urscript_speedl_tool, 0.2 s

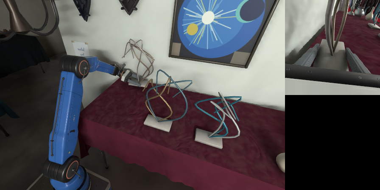R -8 634 1081, 91 32 -25, -26 0 -96, 90. Camera 684, 0 58 81, 100 -1 0

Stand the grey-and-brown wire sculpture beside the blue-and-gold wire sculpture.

speedl(in_tool([-0.006, 0.092, -0.012, -0.04, 0.02, 0.02]), a=5)
rq_move(96)
